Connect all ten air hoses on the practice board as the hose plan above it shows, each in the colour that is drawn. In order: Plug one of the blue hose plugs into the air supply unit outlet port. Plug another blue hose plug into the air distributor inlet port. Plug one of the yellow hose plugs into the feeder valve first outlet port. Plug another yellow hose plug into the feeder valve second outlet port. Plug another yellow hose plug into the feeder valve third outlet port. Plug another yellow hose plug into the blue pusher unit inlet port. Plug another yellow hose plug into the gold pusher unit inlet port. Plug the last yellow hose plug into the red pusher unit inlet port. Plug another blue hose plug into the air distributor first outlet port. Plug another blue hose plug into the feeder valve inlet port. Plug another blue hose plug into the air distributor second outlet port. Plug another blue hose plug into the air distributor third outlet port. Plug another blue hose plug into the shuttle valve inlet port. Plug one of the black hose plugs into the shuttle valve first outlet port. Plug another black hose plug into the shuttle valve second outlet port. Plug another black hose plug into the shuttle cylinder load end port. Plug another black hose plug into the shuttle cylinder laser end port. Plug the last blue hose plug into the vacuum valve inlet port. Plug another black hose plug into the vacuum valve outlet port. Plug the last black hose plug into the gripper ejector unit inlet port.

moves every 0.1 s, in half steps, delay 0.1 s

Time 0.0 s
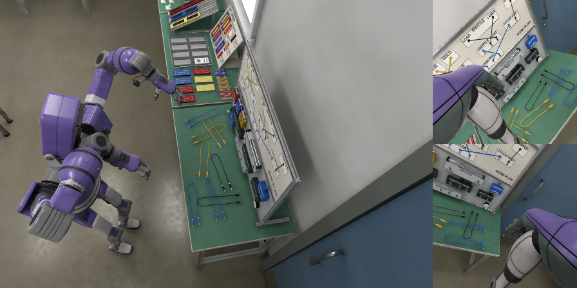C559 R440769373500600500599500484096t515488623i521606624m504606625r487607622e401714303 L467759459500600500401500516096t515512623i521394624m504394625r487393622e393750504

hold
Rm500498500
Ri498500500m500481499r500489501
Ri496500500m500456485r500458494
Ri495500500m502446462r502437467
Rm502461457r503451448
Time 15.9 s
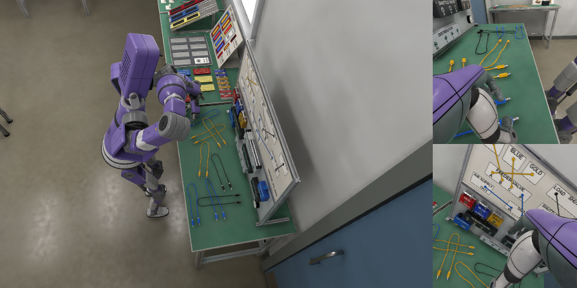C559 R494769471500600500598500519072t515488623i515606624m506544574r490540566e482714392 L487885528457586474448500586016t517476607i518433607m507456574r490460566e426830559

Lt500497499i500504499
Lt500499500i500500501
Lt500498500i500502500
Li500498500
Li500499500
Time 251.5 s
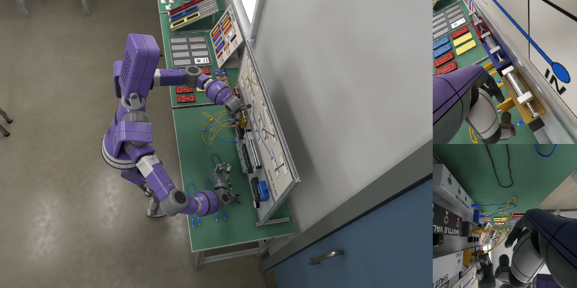C559 R546837422537461584457573553006t518532606i518562607m506544574r490541566e482790348 L560832486525592469510466406010t518470606i518435608m506456572r490460564e494785525

Lm500500502
Lm500500501
L497498500
R499498499496498496500 L483494495500502500500
R497496500488494492500 L464486489500504500500
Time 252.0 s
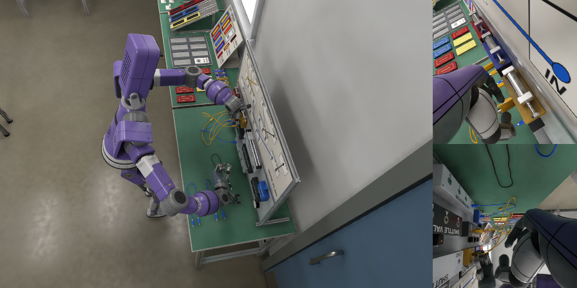C559 R546837422537461584457573553006t518532606i518562607m506544574r490541566e482790348 L560832486525592469510466406010t518470606i518435608m506457574r490460566e494785525

R496492502484490488500 L448468485499512499500
R493488505480486487500 L441454484497518500500e488472540
R493488505475484485500 L445454495489512500500i500501500e484456550
R496488504475484483500i500501500 L455462510479504502500
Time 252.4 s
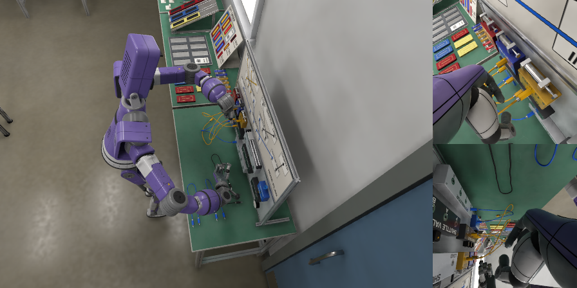C559 R544835423526470592461584539006t518532606i518562607m506544574r490541566e482786347 L548824483523591465501464407009t518470606i518435608m506457574r490460566e490780534

R495490506477486484500 L458472522472498504500e472494564
R495488506475486485500 L460476529469492504500
R495488506474484484500 L459476533468488503500
R495486506477484484500t500499500 L460478531468488503500
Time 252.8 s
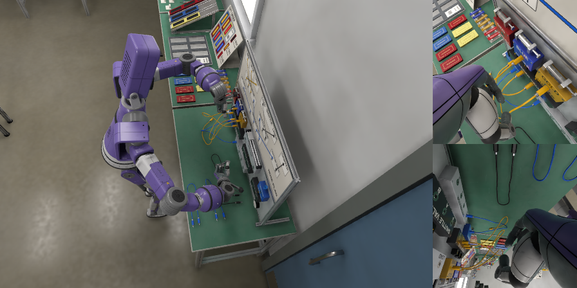C559 R542833424512485598469593518007t518532606i518563607m506544574r490541566e482781346 L539818487524582448505446416009t518470606i518436608m506457574r490460566e483781549

R493488507477484484500 L462480530468490503500
R495488506477486484500 L462482530466490504500
R495486506477486484500 L463482528468490503500t500499500
R493486507475484483500 L464484530468490503500
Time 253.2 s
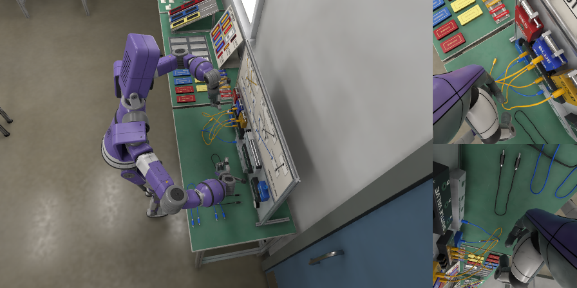C559 R541832425501502600480598498007t518531606i518563607m506544574r490541566e482777346 L531813493527568432512427433009t518470606i518436608m506457574r490460566e471785561

R490488507474484484500 L469486531468490503500
R490488507475486485500e506474505 L474488531468488503500
R492488509477486484500 L478492526469490504500
R493488507477486484500 L481496523469490504500
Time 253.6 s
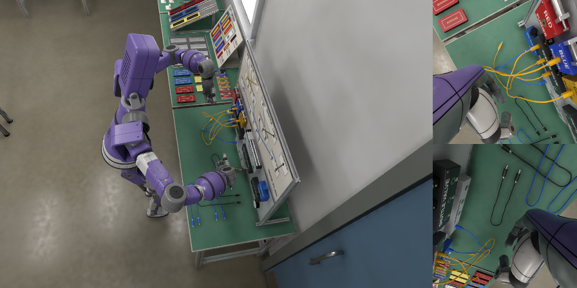C559 R538829427491521597494597478007t518531606i518563607m506544574r490541566e483772347 L524809499533550420518414453008t518470606i518436608m506457574r490460566e458788570

R493490507477484484500 L483500525468490503500i500501500
R493488507477484484500t500499500i500501500 L484498526466490501500
R492488509475486485500 L484498526468488503500
R492488509475486483500 L484498526469488501500
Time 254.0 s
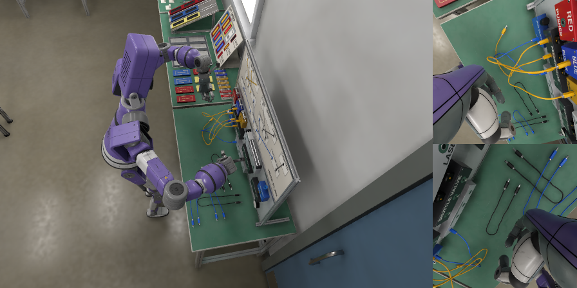C559 R536828428484540590509592461008t518530606i518564607m506544574r490541566e485768348 L521808504539530413523405477008t518469606i518437608m506457574r490460566e445791576

R492488509477484484500 L485498525469490501500
R492486509477484484500 L487498523468490503500
R492488509477486484500e512470516 L487498523468490503500
R493488510475486483500 L484496523468488503500
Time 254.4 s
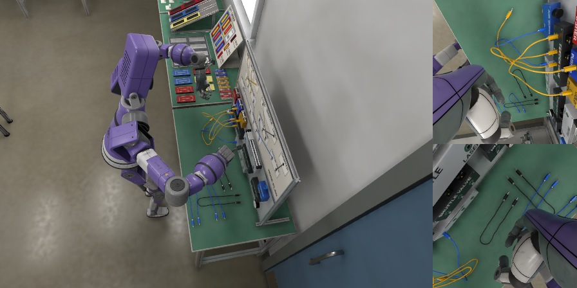C559 R535826429480555581523583449009t518530606i518564607m506544574r490541566e486764350 L518807508545513412525403499008t518469606i518437608m506457574r490460566e436791579

R492488509475486485500 L484496523469488501500
R489488509475484485500 L485498522467490500500
R489490509477484484500 L487498523466490501500
R490490507477486484500 L487496523468488503500
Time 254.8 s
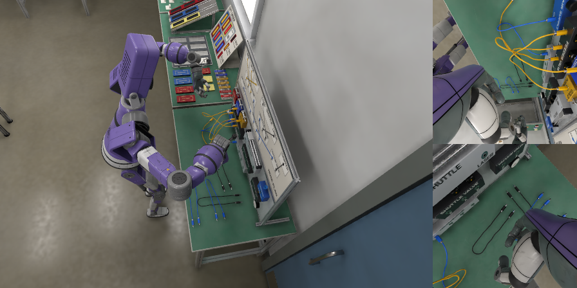C559 R533824431480573565541567438009t518530606i518564607m506544574r490541566e490757355 L515805514554489416525407528008t518469606i518437608m506457574r490460566e422788581

R492488509475486483500 L485496522469488501500t500499500
R491490510477486484500t500499500 L484496518469490501500
R490492507481488488500 L488496516475492501500
R493494505486492492500 L492498512483494501500
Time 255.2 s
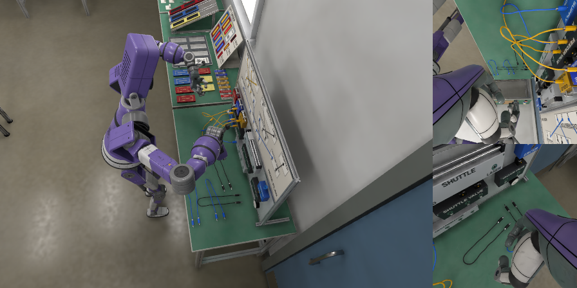C559 R531822432484585549555549433009t518529606i518564607m506544574r490541566e492752360 L512803519561472426523417551007t518469606i518437608m506457574r490460566e415784582

R496496504490494493500 L495500506486496501500
R496498504490492493500 L493498507486496501500e486512498
R495496506484490491500 L493498507486496501500e483526495
R492492509480488487500i500501500 L493502507487496502500e483530495
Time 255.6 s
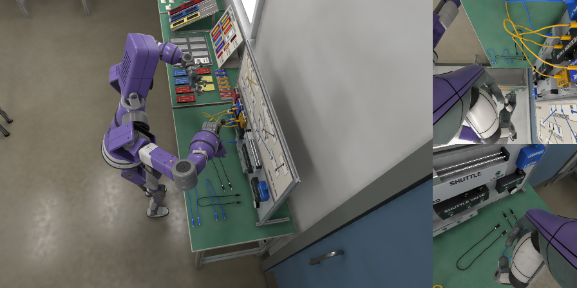C559 R530821432486590540561540432010t518529606i518564607m506544574r490541566e494749363 L511802521563464432522423560007t518469606i518437608m506457574r490460566e412786581

R492492509481490488500e511474529 L496500507492496500500e487522496
R493496507487492491500
hold
R501500501499498499500
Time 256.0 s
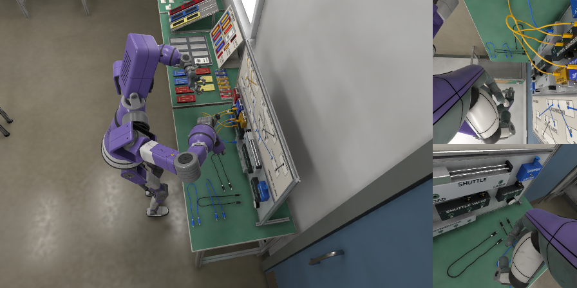C559 R528820434491595529568527432010t518529606i518565607m506544574r490541566e496745368 L510802522565461435520426564007t518469606i518437608m506457574r490460566e411789581

hold
hold
hold
B500502500
B500508500
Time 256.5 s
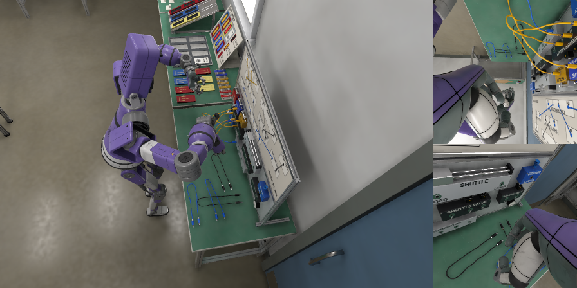C559 R529820434492596528569526433010t518529606i518565607m506544574r490541566e496745368 L510802522565461435520426564007t518469606i518437608m506457574r490460566e411789581

R499500501 B500515500
B500522500
B500527500
B500531500
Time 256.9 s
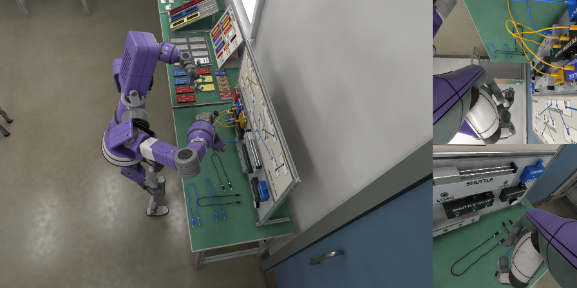C559 R527820439491595529569526433010t518529606i518565608m506544574r490541566e495745374 L509802528565461435520426564007t518469606i518437608m506457574r490460566e410789587

B500533500
B500532500
B500530500
B500526500
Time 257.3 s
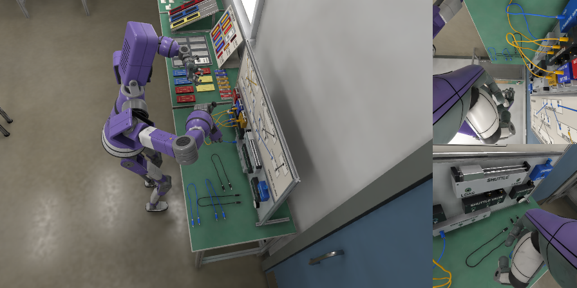C559 R525820454492596528569526433010t518529606i518565607m506544574r490541566e492745388 L506802542565461435520426564007t518469606i518437608m506457574r490460566e407789600

B500521500
B500513501
B500507501
R501500496500500500500
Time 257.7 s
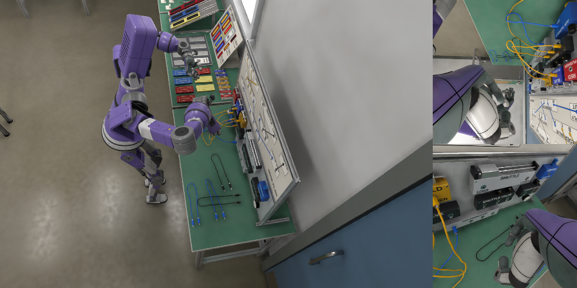C559 R523820464492596528569526433010t518529606i518565608m506544574r490541566e490745397 L504802552565461435520426565007t518469606i518437608m506457574r490460566e405789610

hold
B500501499
B500503500
B500505500
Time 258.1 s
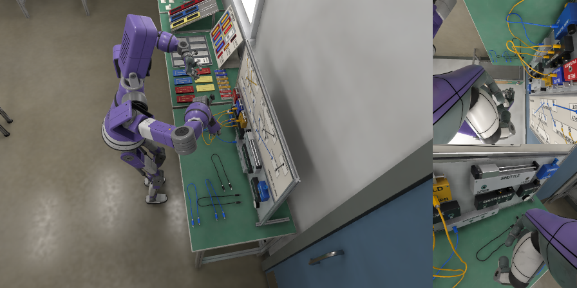C559 R523820463492596528569526433010t518529606i518565608m506544574r490541566e490745398 L505802551565461435520426564007t518469606i518437608m506457574r490460566e405789610

B500505500
B500506500
B500507500
B500507500
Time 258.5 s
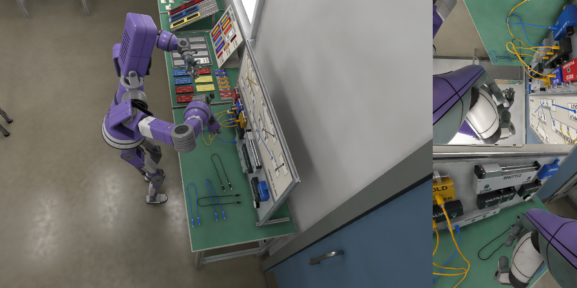C559 R523820466492596528569526433010t518529606i518565607m506544574r490541566e490745400 L504802554565461435520426564007t518469606i518437608m506457574r490460566e404789613

B500508500
B500508500
B500509500
B500509500
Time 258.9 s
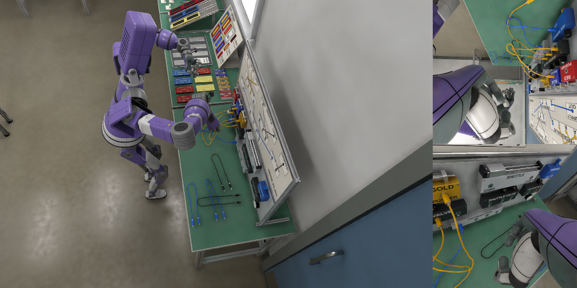C559 R522820469492596528569526433010t518529606i518565608m506544574r490541566e489745404 L503802558565461435520426564007t518469606i518437608m506457574r490460566e404789617

B500510500
B500510500
B500510500
B500510500
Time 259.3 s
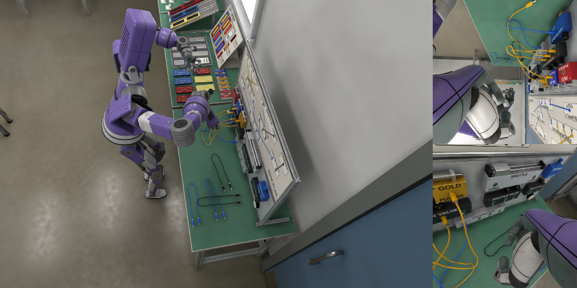C559 R521820473492596528569526433010t518529606i518565607m506544574r490541566e488745408 L503802562565461435520426564007t518469606i518437608m506457574r490460566e403789621

B500511500
B500511500
B500511500
B500511500
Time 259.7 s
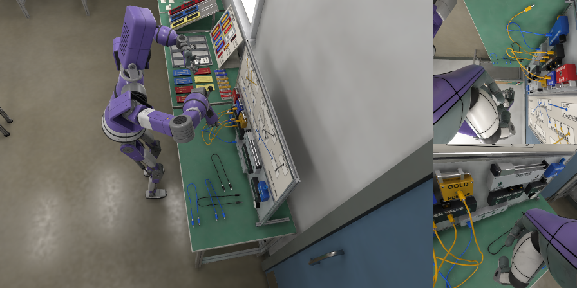C559 R520820477492596528569526433010t518529606i518565608m506544574r490541566e488745412 L502802566565461435520426564007t518469606i518437608m506457574r490460566e402789624

B500510500
B500510500
B500509500
B500509500
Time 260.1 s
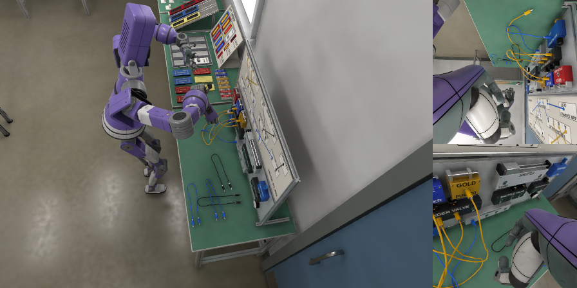C559 R519820482492596528569526433010t518529606i518565608m506544574r490541566e487745416 L501802570565461435520426564007t518469606i518437608m506457574r490460566e401789629

B500509500
B500508500
B500507500
B500506500
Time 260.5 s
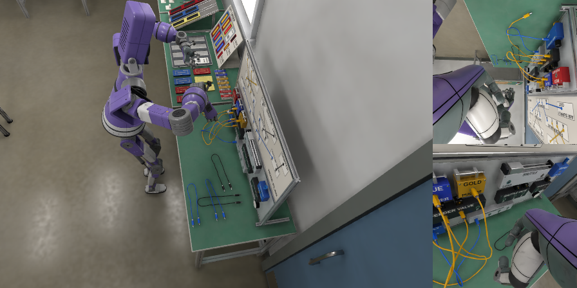C559 R519820486492596528569526433010t518529606i518565607m506544574r490541566e486745420 L500802574565461435520426564007t518469606i518437608m506457574r490460566e401789633

B500506500
B500505500
B500504500
B500503500
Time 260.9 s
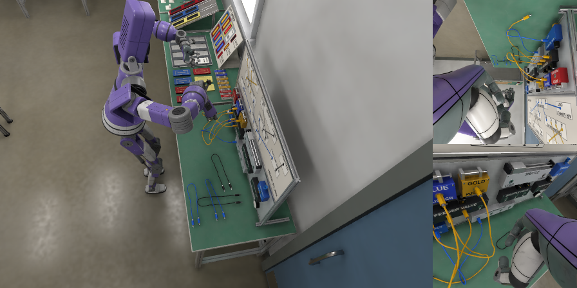C559 R518820488492596528569526433010t518529606i518565608m506544574r490541566e485745422 L500802577565461435520426564007t518469606i518437608m506457574r490460566e400789635

B500503500
hold
hold
hold
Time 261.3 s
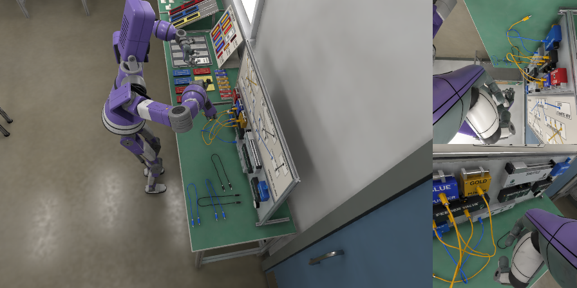C559 R518820489492596528569526433010t518529606i518565607m506544574r490541566e485745424 L499802578565461435520426564007t518469606i518437608m506457574r490460566e400789636

hold
hold
hold
hold
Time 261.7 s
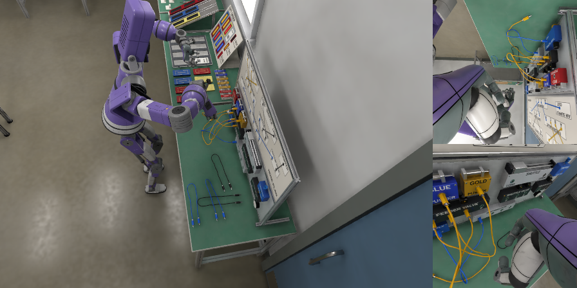C559 R518820489492596528569526433010t518529606i518565607m506544574r490541566e485745424 L499802578565461435520426564007t518469606i518437608m506457574r490460566e400789636

hold
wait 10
R499500504 L500502500
R491506519499500499500 L503508503
R483512539498498496500 L507518507e503530494
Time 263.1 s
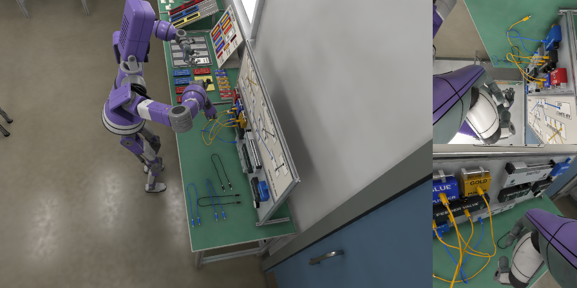C559 R518820490492596528569526433010t518529606i518565607m506544574r490541566e486745425 L500803578565461435520426564007t518469606i518437608m506457574r490460566e400790636

R476520565497498494500 L510528509e505548488
R471524582497498494500 L513536512e508558486
R468528588497498494500 L516538512e511558483
R467532586497496494500 L517538511e513556482
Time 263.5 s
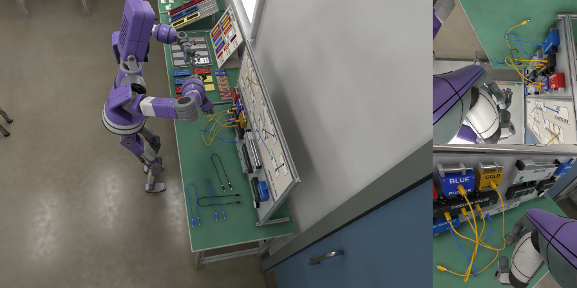C559 R512825505495597526571521433010t518529606i518565607m506544574r490541566e494744444 L502809580565461435521426565007t518469606i518437608m506457574r490460566e402802633

R464528586497496492500 L519536509e516552479
R462532582495498493500 L520542510
R472536578497498492500 L519538512
R489552566497498492500e516548586 L516542509
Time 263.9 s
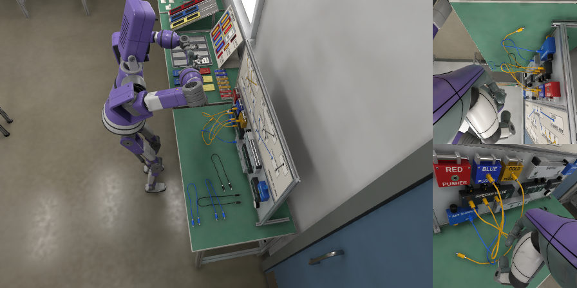C559 R505830521500597523573516434010t518529606i518565607m506544574r490541566e498745462 L506816582565461435520426564007t518468606i518437608m506457574r490460566e404809630

R506568549497498492500e518574563 L517540508
R520582535497500492500e519596542 L517540508
R528588529495500490500e516604533 L520540508
R529588527495500490500e507598534 L519542509
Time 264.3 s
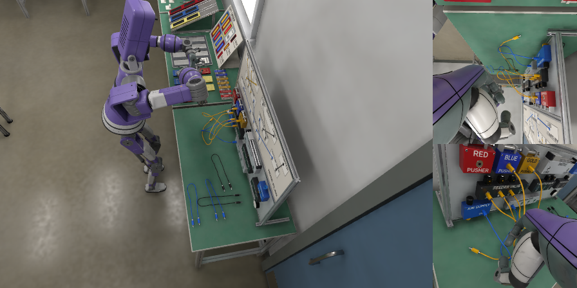C559 R506845532505598520575509434010t518529606i518565607m506544574r490541566e502760477 L509825584565461435520426564007t518468606i518437608m506457574r490460566e408815627

R529582527497500489500e498590528 L517538511
R532580521497500489500e492584523 L517536511
R537584504497498492500e493584505 L516530506
R543584488497496494500e494576486 L510520504
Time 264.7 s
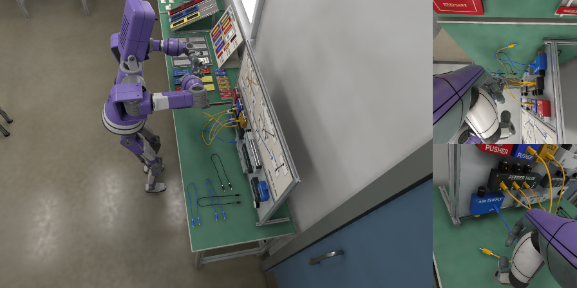C559 R513863538512598516575502434010t518529606i518565607m506544574r490541566e502780484 L513834586565461435520426564007t518468606i518437608m506457574r490460566e414820624

R550582475498496496500e493572475 L504510501
R550578470e492564471
R537558472500498497500
R526536478
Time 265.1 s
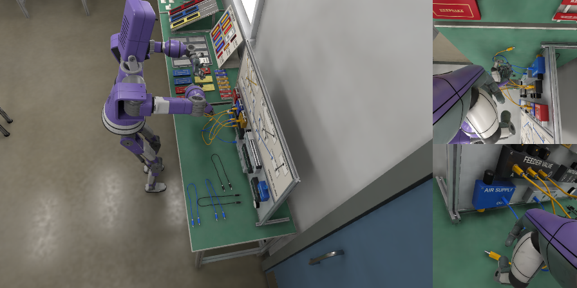C559 R523883534514598514576498435010t518529606i518565607m506544574r490541566e500798480 L515837587565461435520426564007t518468606i518437608m506457574r490460566e415821623

R514514488
hold
R501500499
hold
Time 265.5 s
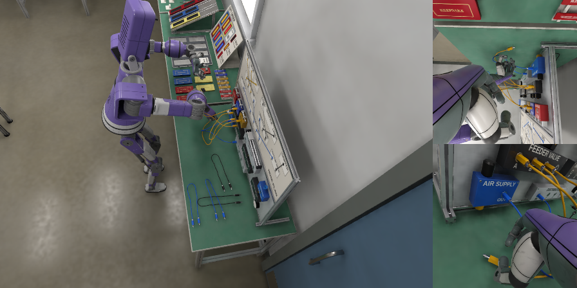C559 R526885532515598515577498436010t518529606i518565607m506544574r490541566e500798479 L515837587565461435520426564007t518468606i518437608m506457574r490460566e415821623

R501502499
R501508499
R504516498
R504524498499498499500
R504530496
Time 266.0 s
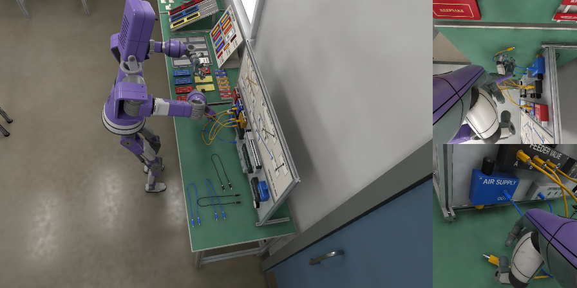C559 R526888532515598515577498436010t518529606i518565607m506544574r490541566e499800480 L515837587565461435520426564007t518468606i518437608m506457574r490460566e415821623

R503532497
R503530500
R500522500
R499516499
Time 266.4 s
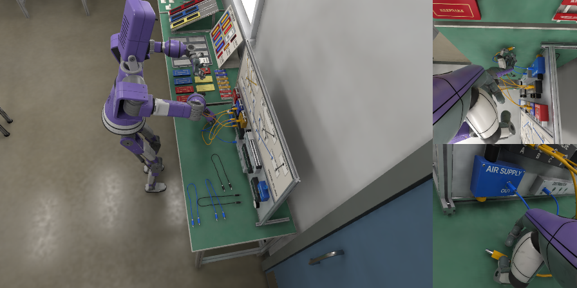C559 R527895531516598514577497436010t518529606i518565607m506544574r490541566e497805481 L515837587565461435520426564007t518468606i518437608m506457574r490460566e415821623

hold
R500502500
hold
hold
hold
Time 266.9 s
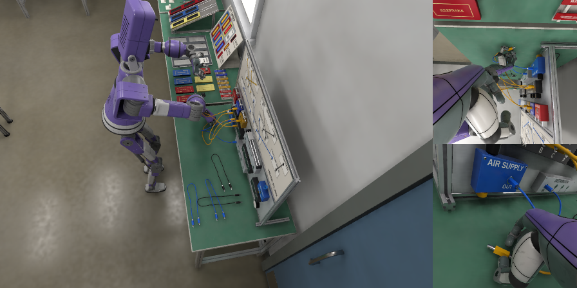C559 R527896531516598514577497436010t518529606i518565607m506544574r490541566e497805481 L515837587565461435520426564007t518468606i518437608m506457574r490460566e415821623

hold
R500502500
R500504500
Rt499500501
hold
Rt499499501
hold
L500500500
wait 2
Rt500504501i500495500
R500502497
Ri500495500
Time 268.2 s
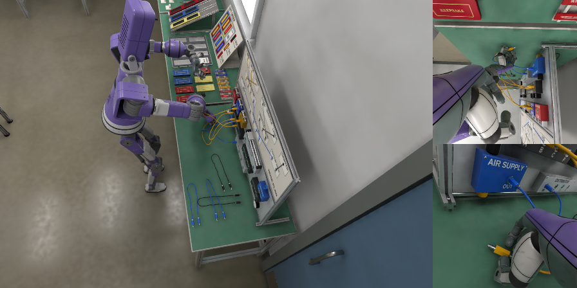C559 R527896531516598514577497436007t517531606i518563608m506544574r490541566e497805481 L515837587565461435520426564007t518468606i518437608m506457574r490460566e415821623

Rt500503500i501495500
Ri501495500
R501502499t500503500i501495500
Rt500500499i500499499
Rt500502498i500498498m500500497r500500498
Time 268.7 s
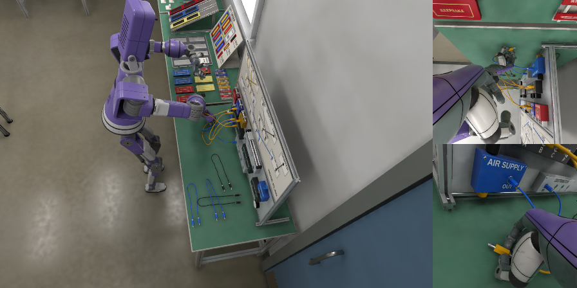C559 R527896531516598514577497436002t518533607i519557608m506543574r490541566e497805481 L515837587565461435520426564007t518468606i518437608m506457574r490460566e415821623

Rr500500497
Rt500504499i500496499m500500497r500500497
Rm500500497r500500497
Rm500500497r500500497
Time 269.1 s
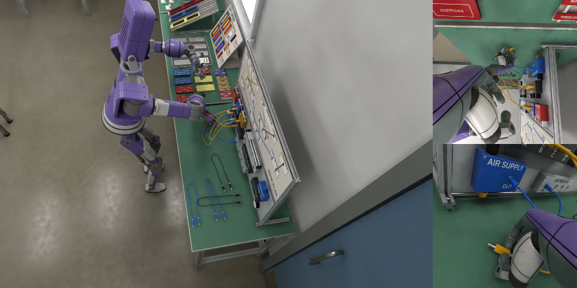C559 R527896531516598514577497436001t518534606i518557608m506544571r490541563e497805481 L515837587565461435520426564007t518468606i518437608m506457574r490460566e415821623

Rm500500497r500500497
hold
Rm500500497r500501498
R500498500i501496498
R501494499m500501500r500501500
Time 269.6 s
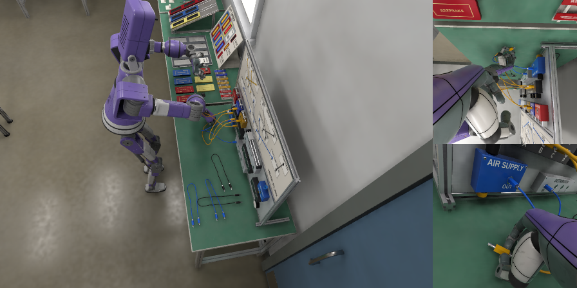C559 R527896531516598514577497436001t518534606i518557608m506544567r490541559e497805481 L515837587565461435520426564007t518468606i518437608m506457574r490460566e415821623

R501492499m500500502r500500502
R501488501t500504498i501495498
R501486501t500505498r500500501
R500488500m500501498r500500498
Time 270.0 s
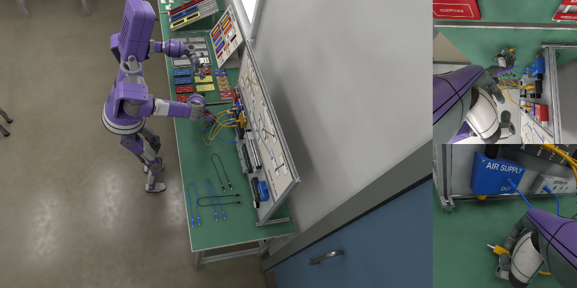C559 R527894531516598514577497436001t518534606i519556608m506544567r490542560e497804481 L515837587565461435520426564007t518468606i518437608m506457574r490460566e415821623

R499492501m500500497
Rm500500497r500501497
Rm500501498
R500500500
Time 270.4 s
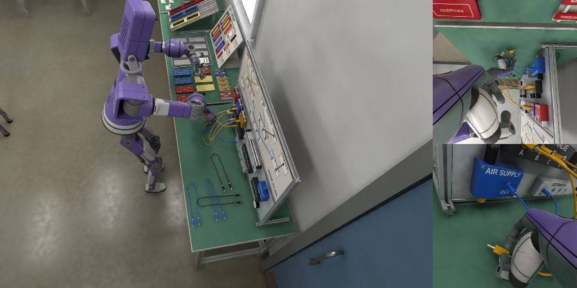C559 R527892531516598514577497436001t518534606i519556608m506544564r490542557e498803480 L515837587565461435520426564007t518468606i518437608m506457574r490460566e415821623

hold
R494500500
R483498501
R469496501500500503500
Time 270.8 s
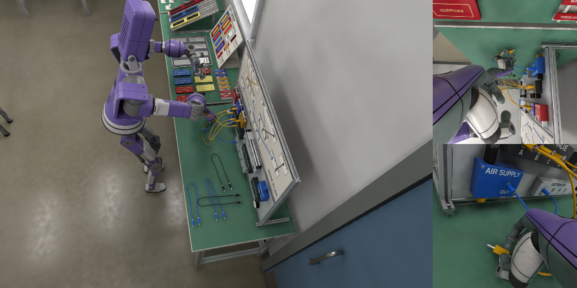C559 R525892531516598514577497436001t518534606i519556608m506545564r490543557e498803480 L515837587565461435520426564007t518468606i518437608m506457574r490460566e415821623

R458494502500498503500
R449492502501498501500m500500499r500501499
R448494504501498501500
R446498505
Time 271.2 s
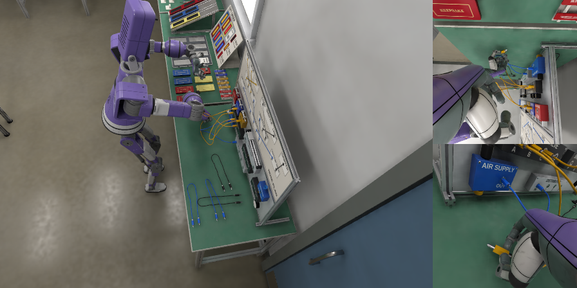C559 R516891531514598515578498437001t518534606i519556608m506545563r490543556e498802480 L515837587565461435520426564007t518468606i518437608m506457574r490460566e415821623

R449498505501498501500
R448498506
R446498505500498503500i501494497
R451494506500498503500
